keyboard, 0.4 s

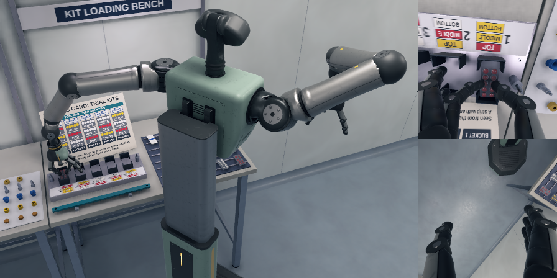R 488 913 1319, 0 100 0, -83 0 56, 126, tips 0 -75 145, 23 74 147, 0 74 147, -23 74 147. L -676 1251 1400, 2 100 0, -93 2 -38, 11, tips 0 16 144, 23 -79 144, 0 -12 145, -23 -79 145. Base. Camera 1312, 1 60 80, 100 -1 0

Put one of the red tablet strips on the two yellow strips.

L> r12 z15 thumb 0 14 3 index 0 -18 -12 middle 0 -20 6 ring 0 -18 -12
